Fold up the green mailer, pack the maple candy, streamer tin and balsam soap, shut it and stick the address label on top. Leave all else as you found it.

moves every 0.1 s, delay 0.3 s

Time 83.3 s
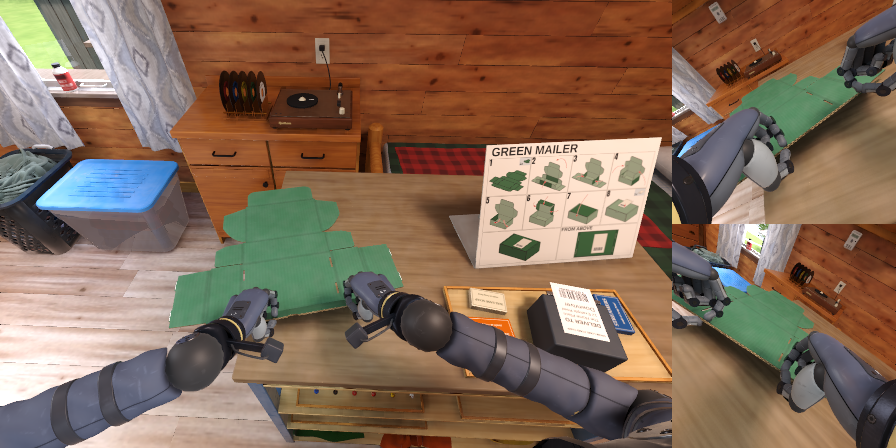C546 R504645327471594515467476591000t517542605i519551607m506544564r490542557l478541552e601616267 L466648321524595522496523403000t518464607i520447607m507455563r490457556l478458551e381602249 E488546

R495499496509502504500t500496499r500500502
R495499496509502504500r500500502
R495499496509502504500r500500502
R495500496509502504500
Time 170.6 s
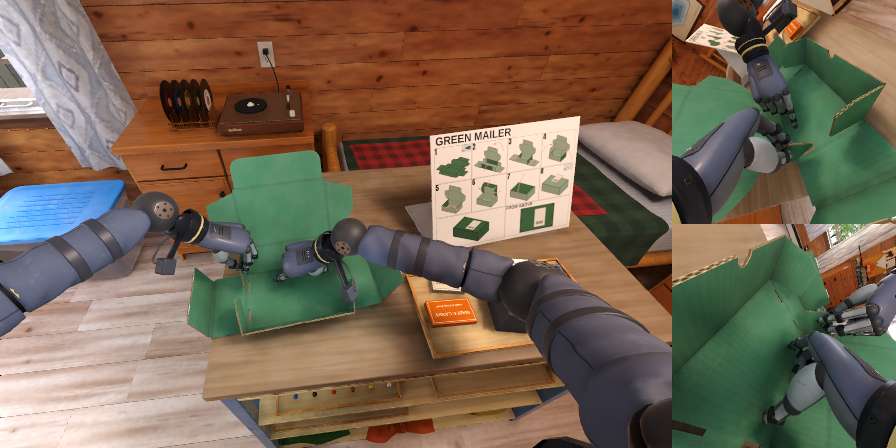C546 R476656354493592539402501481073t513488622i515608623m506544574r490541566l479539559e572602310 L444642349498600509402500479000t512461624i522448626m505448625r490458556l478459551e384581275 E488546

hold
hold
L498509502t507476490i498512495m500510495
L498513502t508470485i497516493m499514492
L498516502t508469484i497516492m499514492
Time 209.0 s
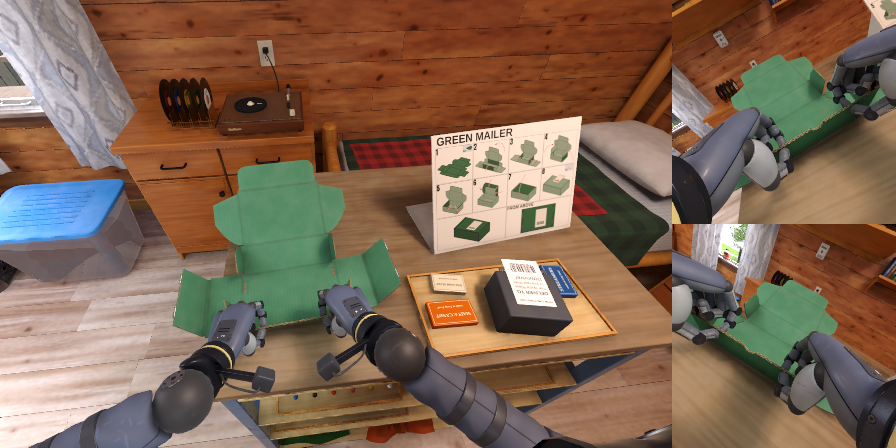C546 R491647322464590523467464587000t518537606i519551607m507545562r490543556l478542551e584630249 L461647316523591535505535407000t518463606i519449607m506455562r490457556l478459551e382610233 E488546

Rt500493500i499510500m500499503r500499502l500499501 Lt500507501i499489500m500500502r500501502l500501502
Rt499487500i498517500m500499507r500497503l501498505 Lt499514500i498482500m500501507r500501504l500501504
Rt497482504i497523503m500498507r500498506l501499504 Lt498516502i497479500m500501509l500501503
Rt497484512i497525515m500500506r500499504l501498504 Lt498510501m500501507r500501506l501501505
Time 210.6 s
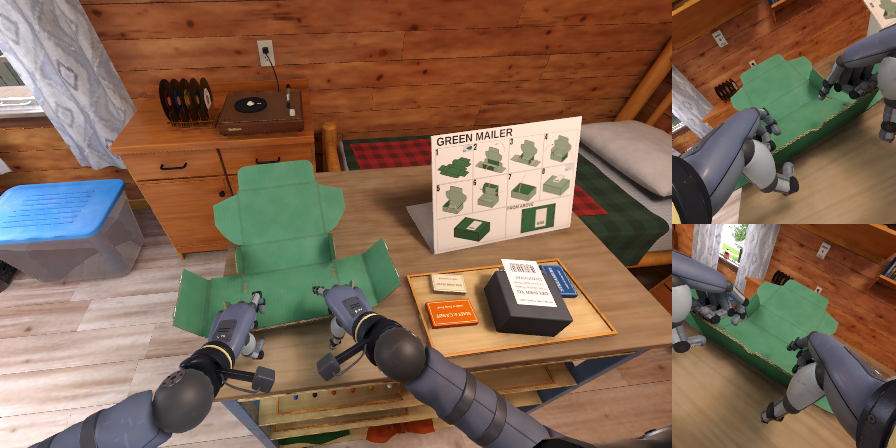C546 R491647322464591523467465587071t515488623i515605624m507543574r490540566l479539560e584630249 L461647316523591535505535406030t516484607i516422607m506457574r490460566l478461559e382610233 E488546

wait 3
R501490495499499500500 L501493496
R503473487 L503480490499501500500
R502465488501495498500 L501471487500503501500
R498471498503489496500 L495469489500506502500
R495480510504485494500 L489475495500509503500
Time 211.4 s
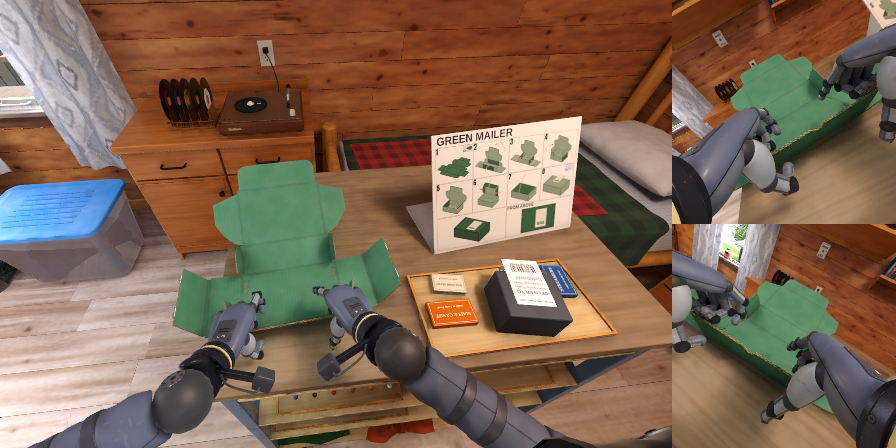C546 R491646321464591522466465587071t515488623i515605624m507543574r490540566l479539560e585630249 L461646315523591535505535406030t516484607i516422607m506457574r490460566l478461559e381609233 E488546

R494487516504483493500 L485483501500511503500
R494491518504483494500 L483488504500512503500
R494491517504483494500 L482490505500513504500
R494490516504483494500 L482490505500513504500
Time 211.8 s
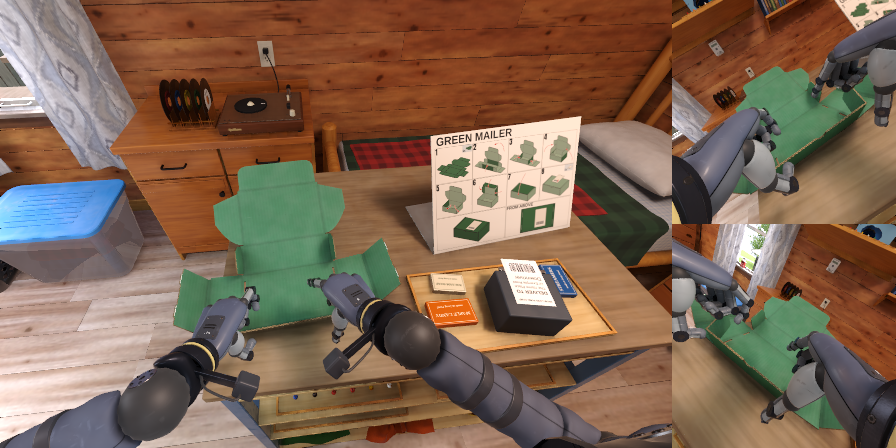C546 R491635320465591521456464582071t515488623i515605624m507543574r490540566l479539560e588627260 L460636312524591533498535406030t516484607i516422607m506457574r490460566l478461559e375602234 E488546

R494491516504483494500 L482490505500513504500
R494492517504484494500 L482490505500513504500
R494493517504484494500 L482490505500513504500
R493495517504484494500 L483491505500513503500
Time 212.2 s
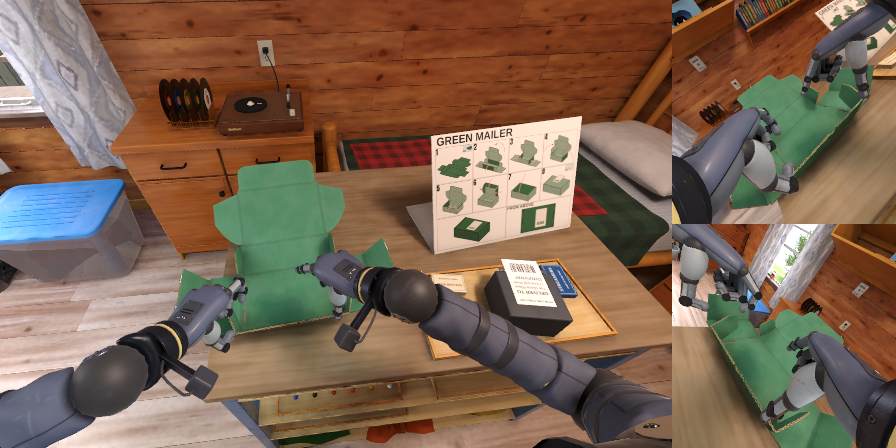C546 R488630326470593519434465566071t515488623i515605624m507543574r490540566l479539560e591619277 L453631313524593529479534408030t516484607i516422607m506457574r490460566l478461559e367589232 E488546

R493498516505485493500 L483492506500513503500
R491501516505485492500 L484494507500513503500
R490503515506485492500 L485495507500513503500e496475506
R490504515506485491500 L485498507500513503500
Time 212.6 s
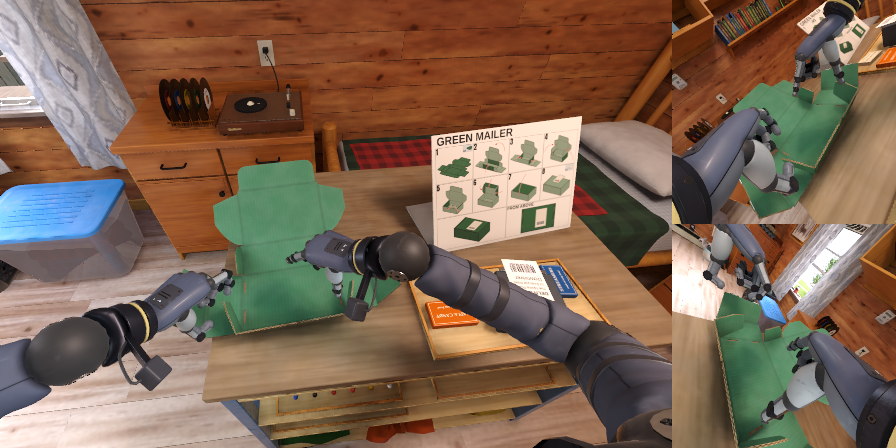C546 R486627334475595518415470543071t515488623i515605624m507543574r490540566l479539560e591610290 L445626315524594524458532415030t516484607i516422607m506457574r490460566l478461559e363577231 E488546

R490506514506486491500 L485499508500513503500
R490506515506486491500 L486500508500513502500
R490506515506486491500 L486500509500513502500
R490506515507486491500 L487501509500514502500
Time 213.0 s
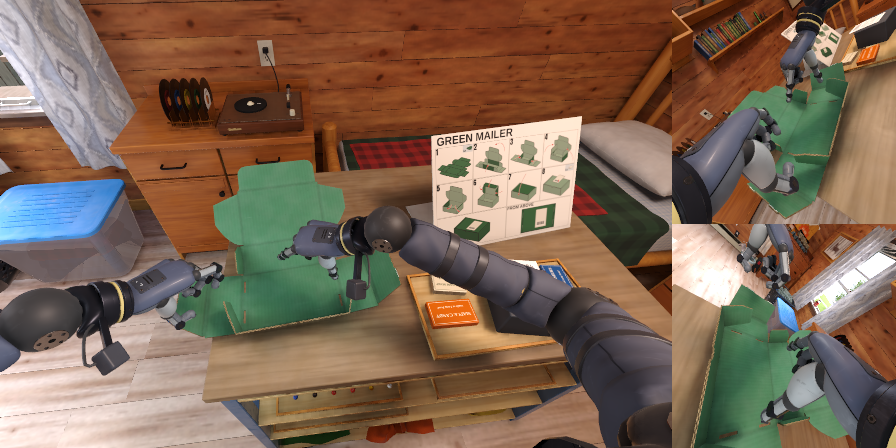C546 R482628341483596521405478521071t515488623i515605624m507543574r490540566l479539560e586604300 L438624318523595520442530425030t516484607i516422607m506457574r490460566l478461559e361566232 E488546

R490507514507485491500 L487501508500514502500
R491514513506486492500 L487501508501514502500
R492523512506488493500 L487501508501513503500
R494535508506492495500 L487500509500513503500
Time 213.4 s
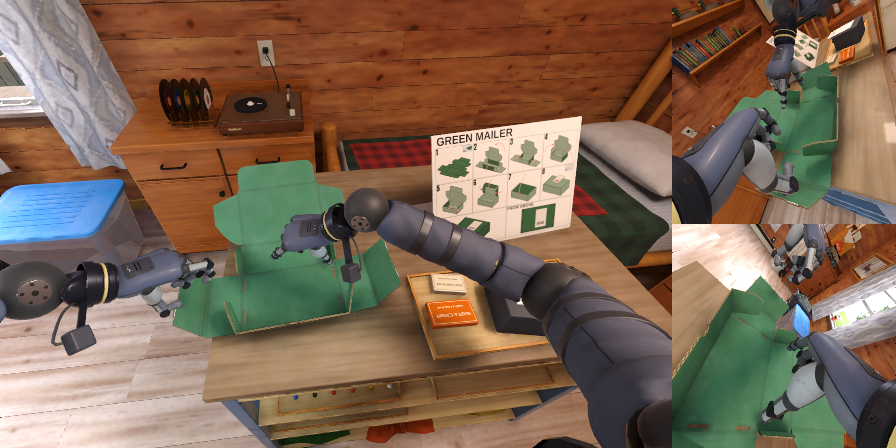C546 R478631348491596528400491499071t515488623i515605624m507543574r490540566l479539560e579600307 L432624321523596516427528437030t516484607i516422607m506457574r490460566l478461559e361565235 E488546

R497544504505496498500 L487500509500513503500
R500545500 L490501507500511502500
R501534499 L495500503
R501522499501501501500
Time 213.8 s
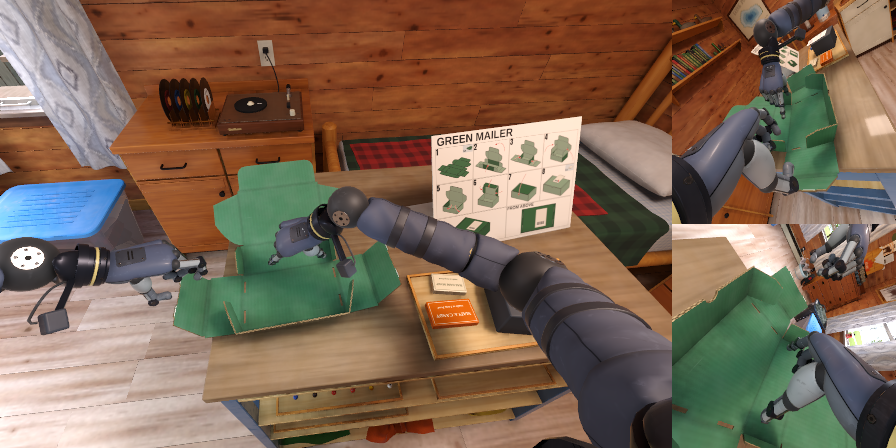C546 R475641353495594535402502481071t515488623i515605624m507543574r490540566l479539560e572600310 L426625325523597512416526453030t516484607i516422607m506457574r490460566l478461559e363568240 E488546

R501516499
R500514499
R501518500i502500500
R501520501i504500500
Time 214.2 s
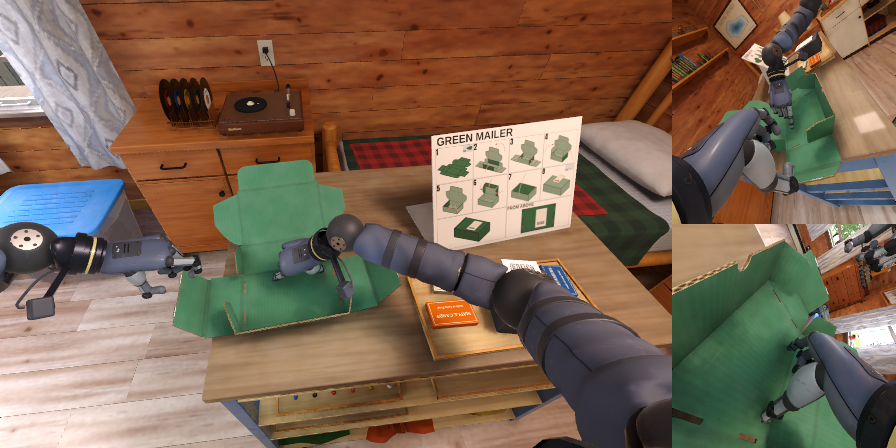C546 R475656353495593537402502481071t515488623i515605624m507543574r490540566l479539560e570605306 L423625326522597509411524462030t516484607i516422607m506457574r490460566l478461559e364569243 E488546

Rt503502501
R502519502t504503501i506500501
Rt505504502i507500501
Rt506505502i508500501
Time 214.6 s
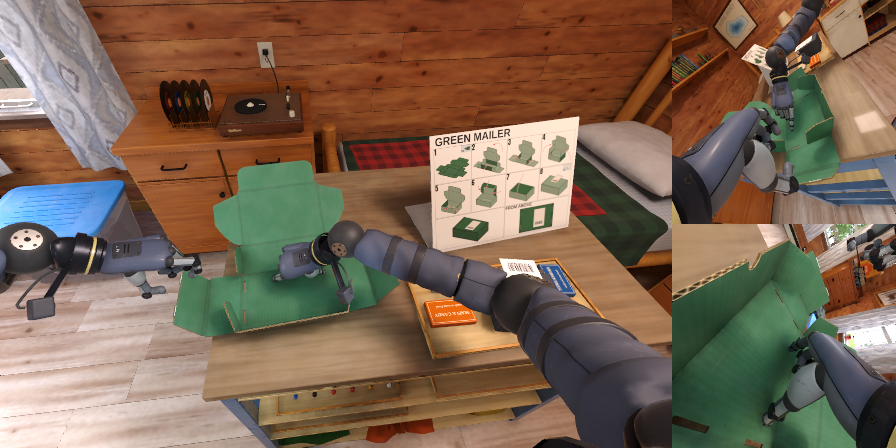C546 R473657354492592539402500481074t512485622i511605623m507543574r490540566l479539560e570606307 L423625327522597510411524461030t516484607i516422607m506457574r490460566l478461559e363569244 E487546

Ri509499501
Rt507506503i510499502 L499502504
Rt507507503 L498502505
Ri510496502 L498503506
Rt507508503 L498503506
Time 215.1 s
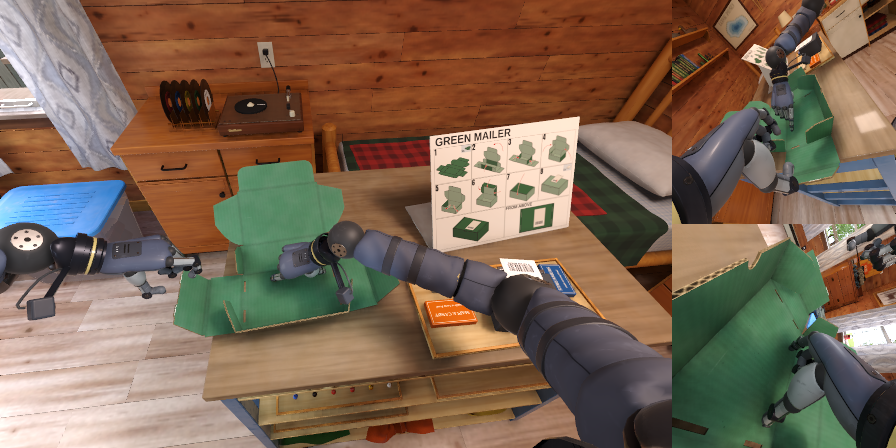C546 R473657354492592539402500481075t513485622i512606622m507543574r490540566l479539560e570607307 L423625327522597510411524461030t516484607i516422607m506457574r490460566l478461559e363569244 E488546

Ri510495502
Rt507509503i510493503
Ri509492503
Ri509490504
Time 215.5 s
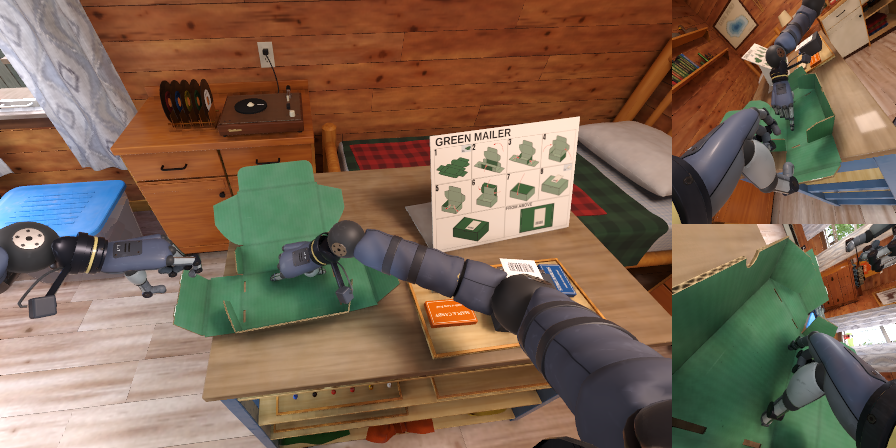C546 R473657354492592539402499482075t514485622i514607623m507543574r490540566l479539560e570606307 L423625328522597510411524461030t516484607i516422607m506457574r490460566l478461559e363570245 E488546

Rt506511503i508488504
Rt506511504i508487505
Rt506512504i508485504
Rt506513504
Rt506514504 L500503503500500499500
Ri509486504 L505509504501498497500
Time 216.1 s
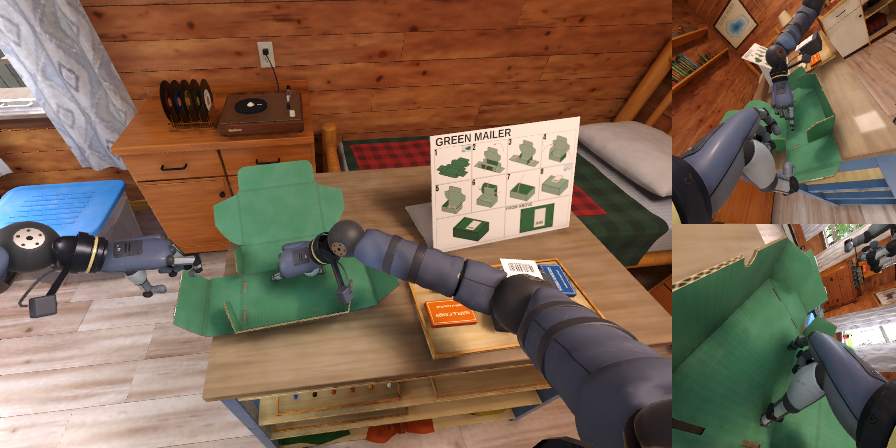C546 R473656354492592539402499482075t515484622i515606623m507543574r490540566l479539560e570606307 L423625328522597510411524461030t516484607i516422607m506457574r490460566l478461559e363570245 E488546

Rt506515504 L510516504502496495500e501506499
L504520503502496495500
Rt506516505 L493520501501498496500
L483520500501499497500
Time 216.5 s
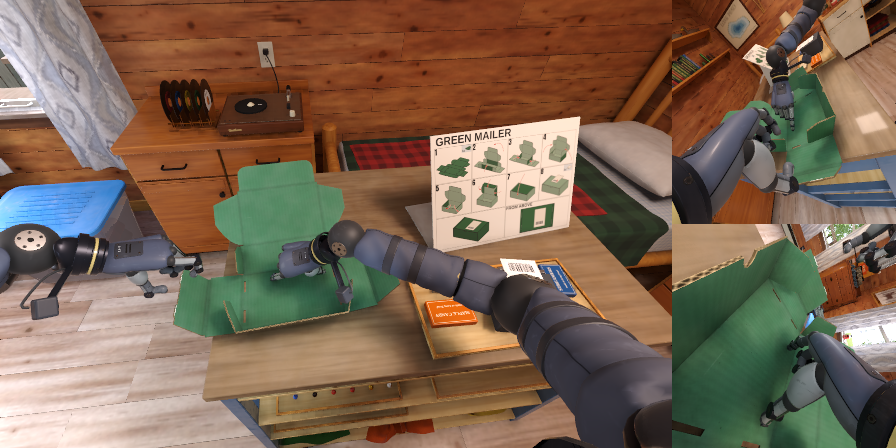C546 R473656354492592539402499482075t515485622i515606623m507543574r490540566l479539560e570606307 L424626328524597511412526461030t516484607i516422607m506457574r490460566l478461559e364571245 E488546

Rt506517505 L479519499
L478518498501500498500
Rt505517505 L481518499
L493518502
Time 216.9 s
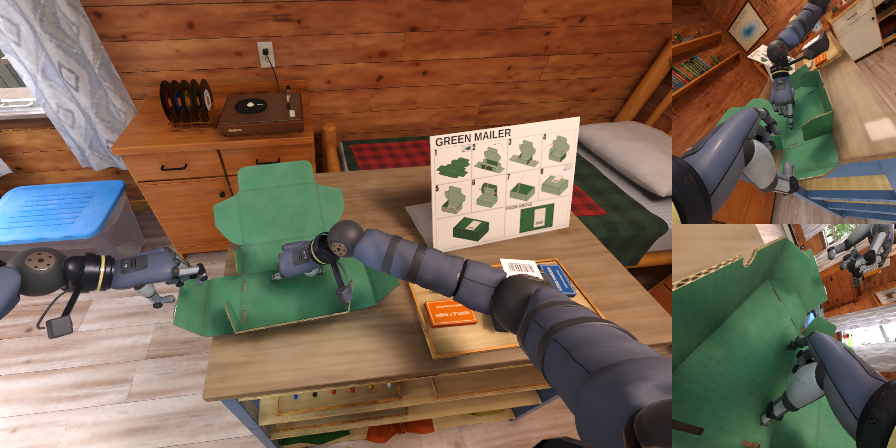C546 R473656355492592539402499482074t515485622i515606623m507543574r490540566l479539560e570606307 L423634328529595514415532458030t516484607i516422607m506457574r490460566l478461559e364574242 E488546

Rt505517505 L506518504
L512518505
Rt506518505 L513516506500500499500
L517504506501500497500
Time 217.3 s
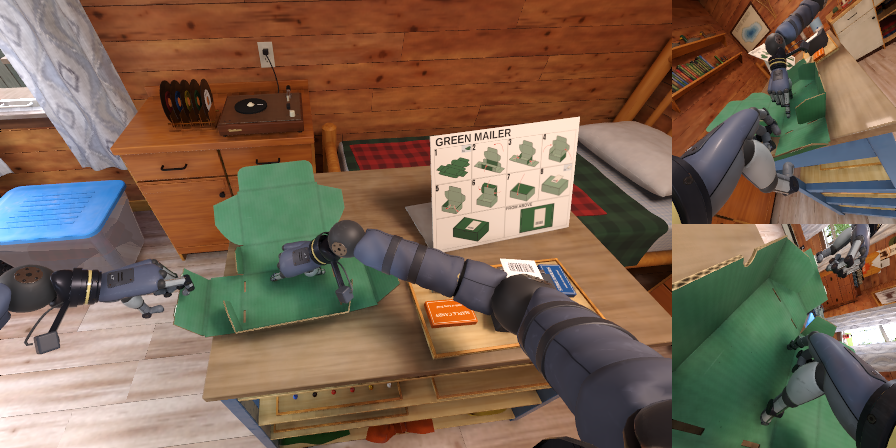C546 R473656355492592539402499482073t515486622i515606623m507543574r490540566l479539560e570606307 L416641327530594516416534459030t516484607i516422607m506457574r490460566l478461559e364578241 E488546

L522492507502500495500e501500503
L526490508502499496500
Rt506518504 L529495509
Rt506519504 L530503508
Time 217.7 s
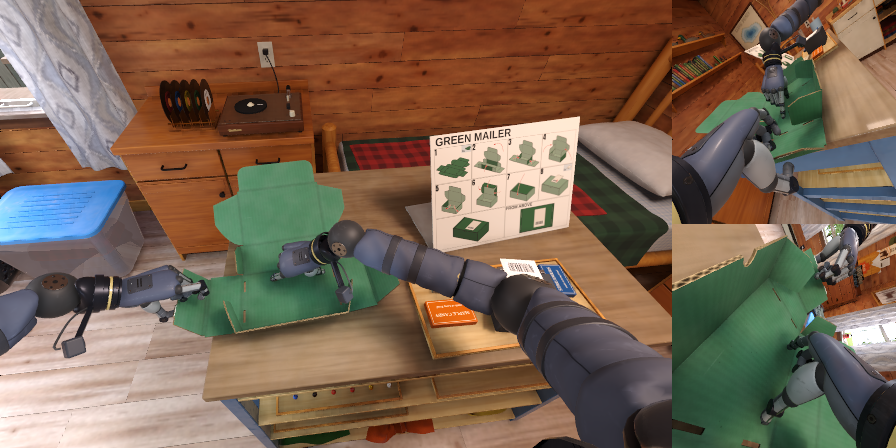C546 R473656354492592539402499482073t515487622i515606623m507543574r490540566l479539560e570606307 L422645328532593516416536459030t516484607i516422607m506457574r490460566l478461559e366582243 E488546

L529509508499501501500
L526517508496500506500
L522521508494500511500e509490530
L512515506496500508500
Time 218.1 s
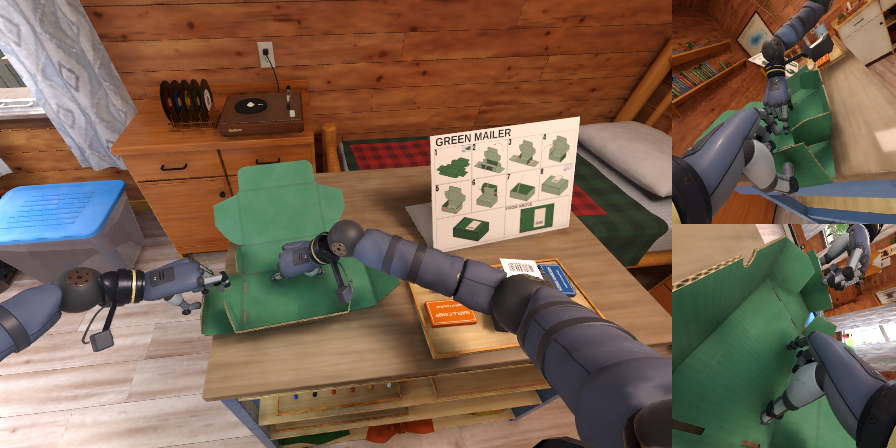C546 R473656355492592539402499482073t515486622i515606623m507543574r490540566l479539560e570606307 L435643330535592518418540459030t516484607i516422607m506457574r490460566l478461559e368582247 E488546

L503507504498500503500
Rt506520505
hold
Rt505520505 Lt501500500
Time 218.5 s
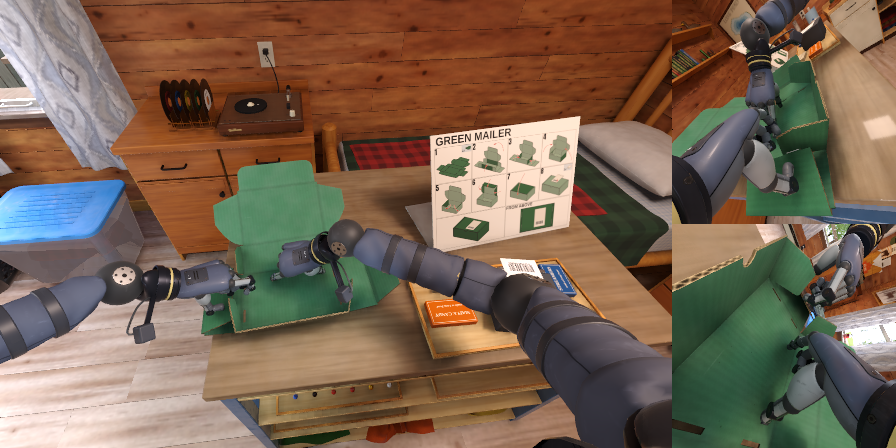C546 R473656354493592539402500482073t515486622i516607623m507543574r490540566l479539560e569606307 L443649332525596513414528458030t516484607i516422607m506457574r490460566l478461559e371580256 E488546

hold
Ri507485504
L500503502
hold
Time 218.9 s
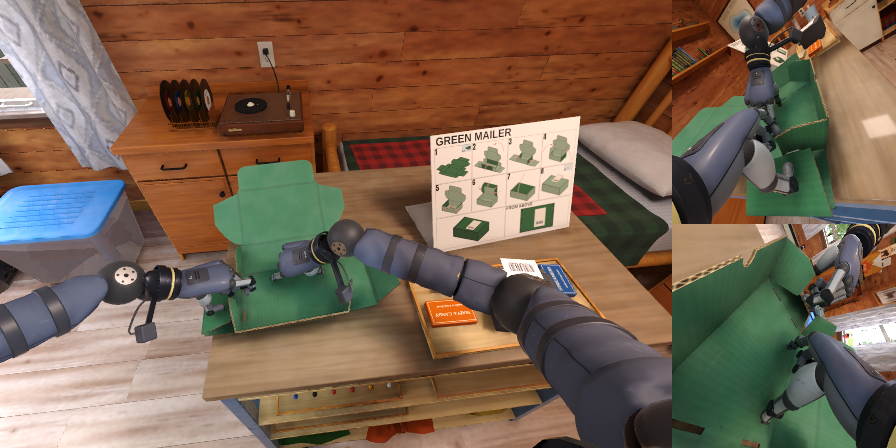C546 R473656355492592539402499482072t515487623i516607623m507543574r490540566l479539560e570606307 L443649332525596512414528457030t516484607i516422607m506457574r490460566l478461559e371580257 E488546

hold
Rt506518504
hold
hold
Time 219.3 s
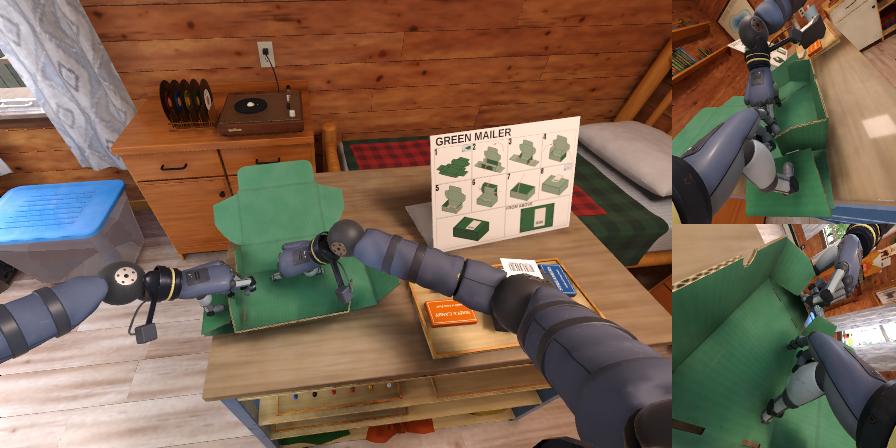C546 R473656355492592539402499482072t515488623i515607623m507543574r490540566l479539560e570606307 L443649332525596512414528457030t516484607i516422607m506457574r490460566l478461559e371580257 E488546

L492494501501500497500
L483483499503500493500
L473480497504500492500
L467486496503500493500
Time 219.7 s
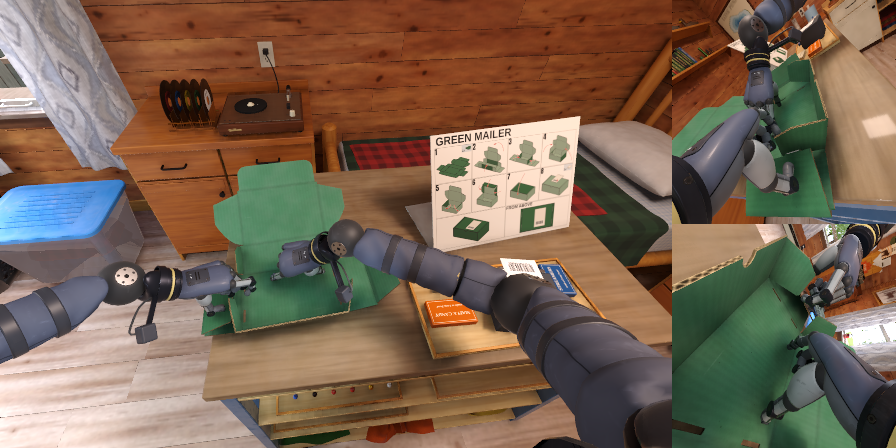C546 R473656355493592539402500482073t515487623i515606623m507543574r490540566l479539560e570606307 L443649332525596512414528458030t516484607i516422607m506457574r490460566l478461559e371580257 E488546

L465491497501500497500
L465492497498500503500e492487488
L477486498496500506500e492479495
L494478500495500508500
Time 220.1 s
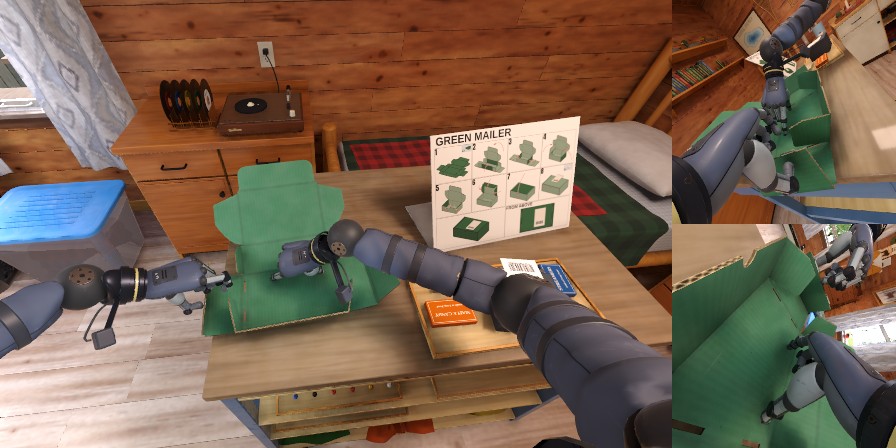C546 R473656355493592539402500482073t515487623i515606623m507543574r490540566l479539560e570606307 L432641329534592517417538459030t516484607i516422607m506457574r490460566l478461559e367581247 E488546

L505473502495501509500
L507471503496501509500
L504480503497501506500
hold
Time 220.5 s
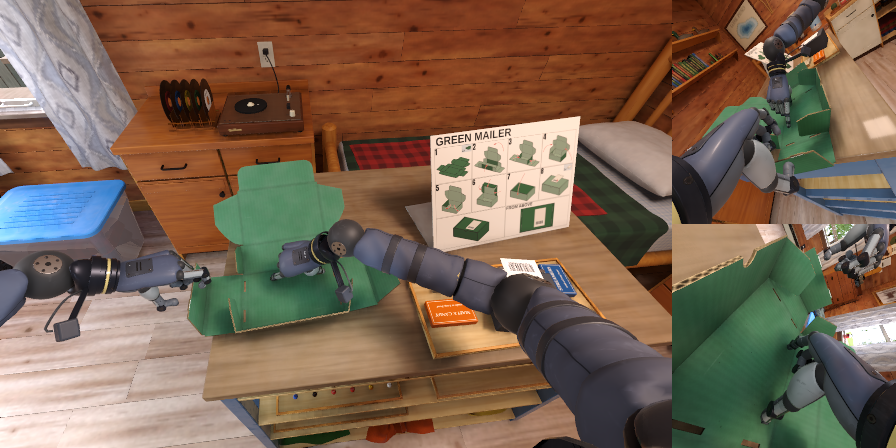C546 R473656355493592539402500482073t515487623i515606623m507543574r490540566l479539560e570606307 L425633327525596513414528458030t516484607i516422607m506457574r490460566l478461559e364574244 E488546

hold
L499502503
hold
Rt506517504 L499502503499500500500
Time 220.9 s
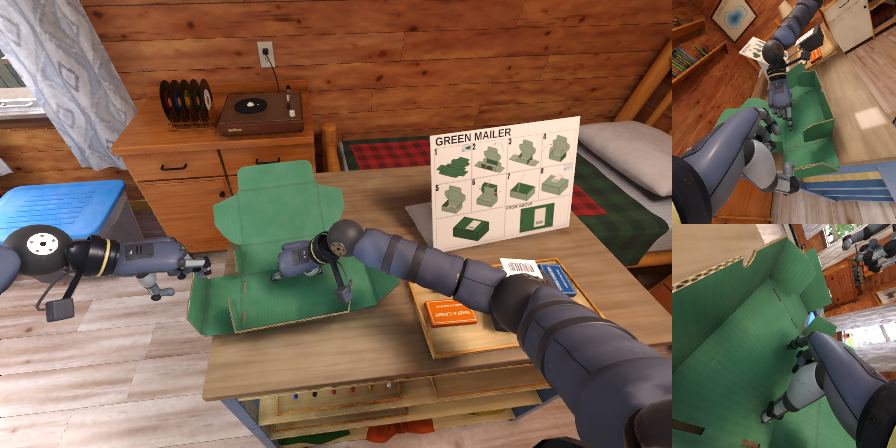C546 R473656355493592539402500482072t515487623i515606623m507543574r490540566l479539560e570606307 L427626327518598510412521458030t516484607i516422607m506457574r490460566l478461559e363568246 E488546

hold
Rt506516504
hold
Rt506515504 L508505503499497500500
L525512504498492502500
Rt506514504 L538518504498488504500e506494519
L542521504498486504500
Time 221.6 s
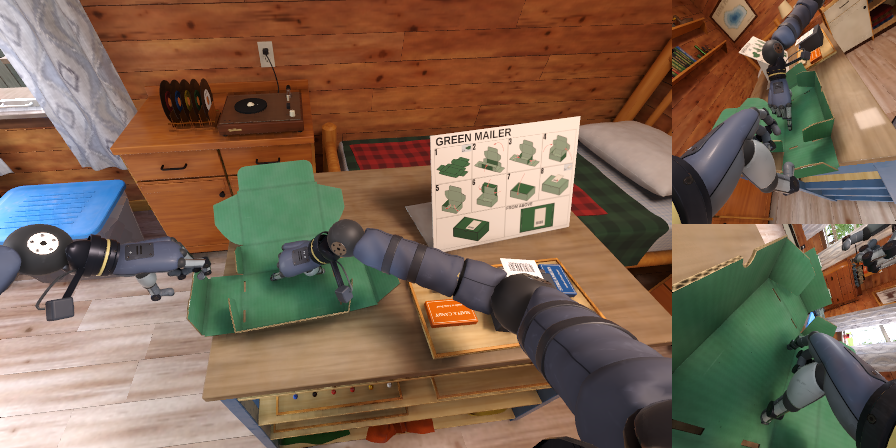C546 R473656354492592539402499482073t515487623i515606623m507543574r490540566l479539560e570606307 L426626327518598509412521458030t516484607i516422607m506457574r490460566l478461559e363568246 E488546

L534527504498488503500
L518538503
L510537505500499500500
L515523511500503500500t499500500
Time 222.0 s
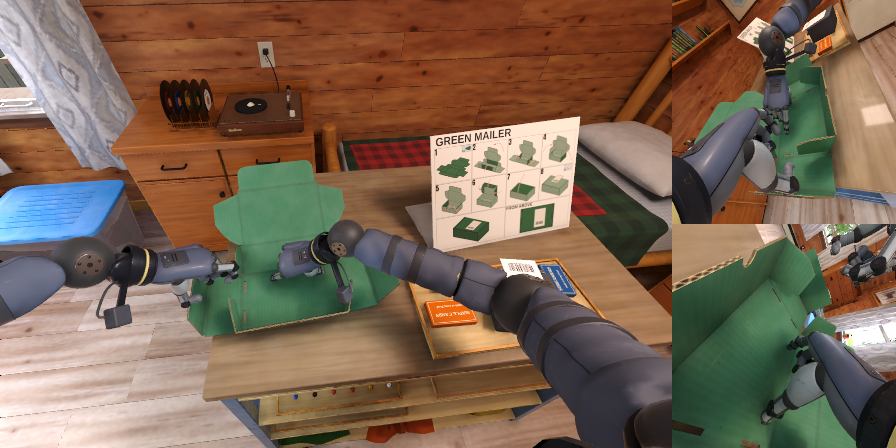C546 R473656354492592539402499482073t515487623i515606623m507543574r490540566l479539560e570606307 L440633328512599509418515444030t516484607i516422607m506457574r490460566l478461559e366566253 E488546

L524509514500507500500
L528506513500510500500
L528508507500512500500e517507522
Rt507514504 L528510499500513500500e515507518
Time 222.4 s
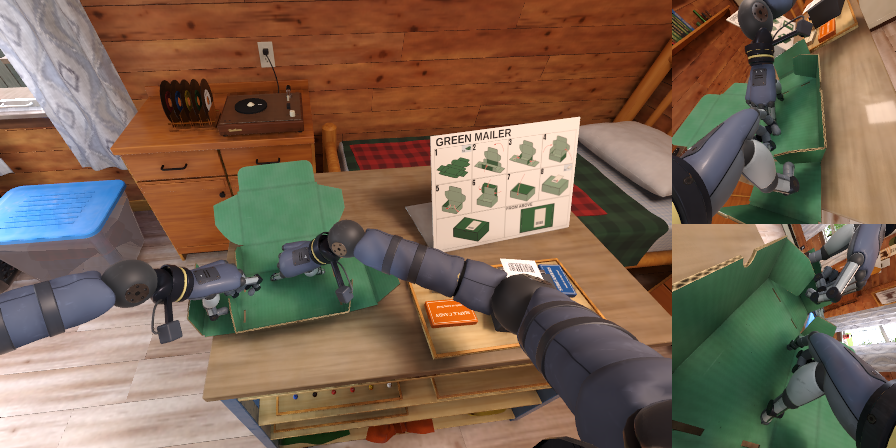C546 R473656355492592539402499482072t515487623i515606623m507543574r490540566l479539560e570606307 L447645328511599509421514441030t516484607i516422607m506457574r490460566l478461559e371572260 E487546

L526510492500512500500
L523512487499511500500t501500500
L517510488499509500500
L508506494
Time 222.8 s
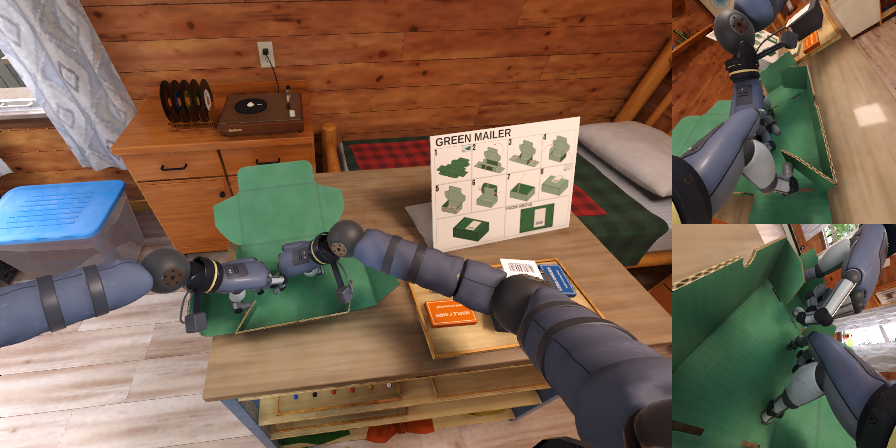C546 R473656354492592539402499482072t515487623i515606623m507543574r490540566l479539560e570606307 L460648331512599507411514456030t515484607i516422607m506457574r490460566l478461559e378575269 E488546

Rt507513503 L497500504500500499500
L485495514500496499500
L475491518500493500500
Rt507514504 L470491515499491500500
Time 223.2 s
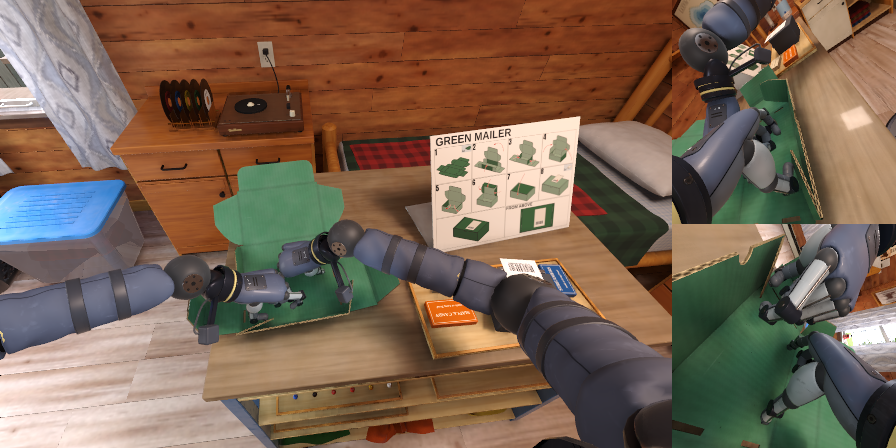C546 R473656354492592539402499482072t515487623i515606623m507543574r490540566l479539560e570606307 L467651326512599505407513467030t516484607i516422607m506457574r490460566l478461559e381578272 E488546

L468491508499490500500e485488485
L469490501500490500500e483486481
Rt507515504 L473484497500493500500e483485480
L482477497500496500500e487486484
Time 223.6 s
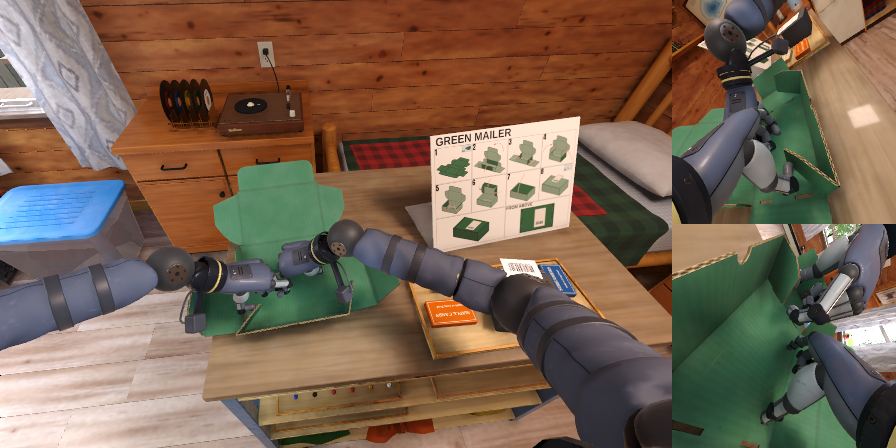C546 R473656354492592539402499482073t515486622i515606623m507543574r490540566l479539560e570606307 L459647331512599506410514459030t516484607i516422607m506457574r490460566l478461559e377576268 E488546

L490471499499499500500e490484489
L495468500499502500500e493484493
L498474501
L499487502
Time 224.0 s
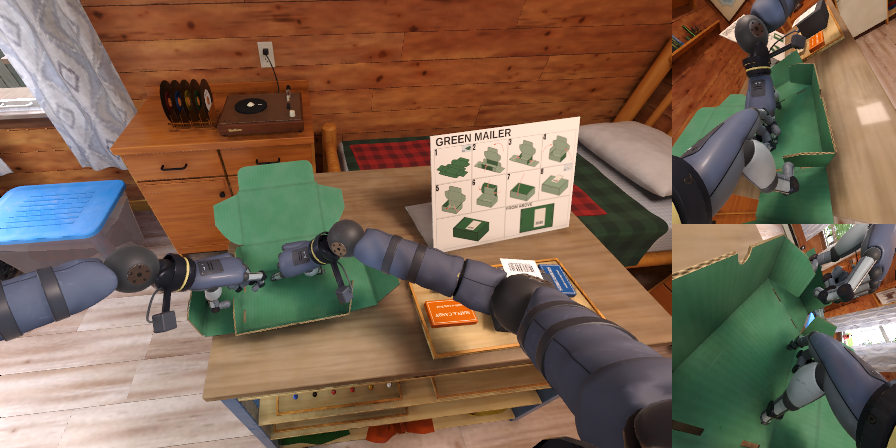C546 R473656355492592539402499482073t515487623i515606623m507543574r490540566l479539560e570606307 L448640329512599508415514450030t516484607i516422607m506457574r490460566l478461559e370570261 E488546

hold
L499502503
hold
hold
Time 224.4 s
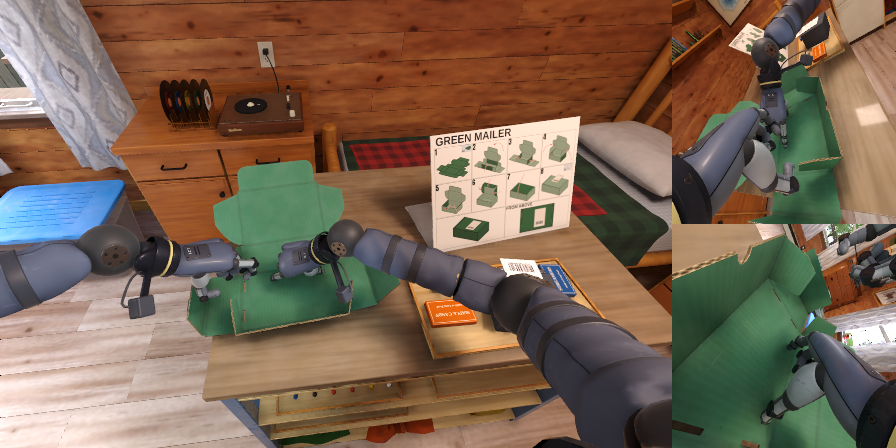C546 R473656355492592539402499482073t515487623i515606623m507543574r490540566l479539560e570606307 L447629328512599507414514451030t516484607i516422607m506457574r490460566l478461559e368565259 E488546

Rt506515504
hold
Rt506516504
Ri507485504
hold
hold
hold
hold
Rt507515504
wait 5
Rt506514503i506485504
hold
hold
hold
Rt507513503
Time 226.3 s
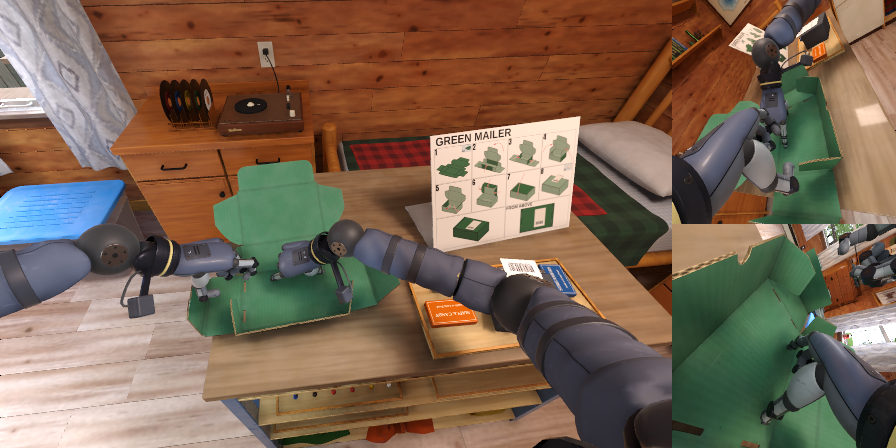C546 R473656354492592539402499482073t515486622i515606623m507543574r490540566l479539560e570606307 L447629328512599507414514451030t516484607i516422607m506457574r490460566l478461559e368565259 E488546

hold
Ri507485504 Li500500501
Lt500502505i500496507m499500506
Rt507512503 Lt502509513i502487515m499496523
Lt499519516i505478515m499473543
Lt498523510i507479508m500449543
Lt500518503i506489502m501443525
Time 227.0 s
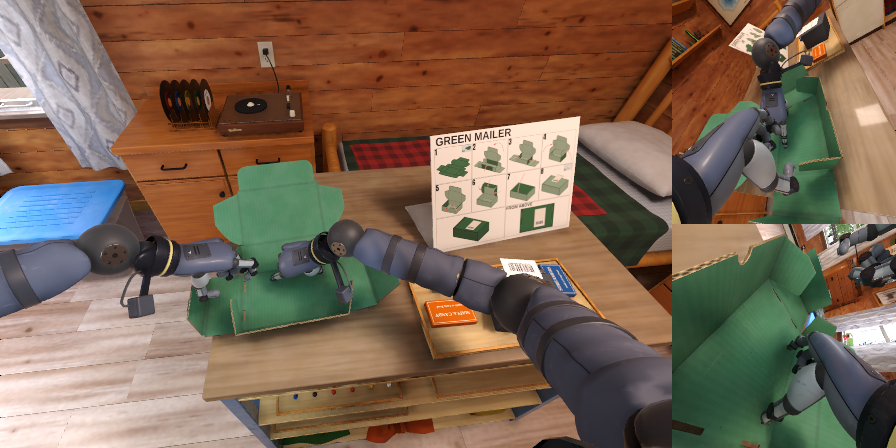C546 R473656354492592539402500482073t515486622i515606623m507543574r490540566l479539560e570606307 L447629328512599507414514451031t516485608i516421610m506457576r490460566l478461559e368565259 E488546

Lt500509500i503496500m502468506
Lt499504499m501484499
hold
hold
